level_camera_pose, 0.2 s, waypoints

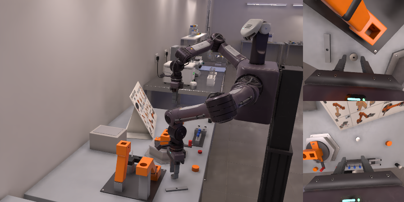R 159 483 1623, 0 100 0, 27 0 96, 46. L 131 694 1156, 0 100 0, -25 0 97, 44. Base. Camera 1525, 1 29 96, 100 -4 0
R540621656500600500527500596046 L533674539500600500475500597044 B500500500

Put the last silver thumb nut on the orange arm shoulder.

L533676539500600500475500597038
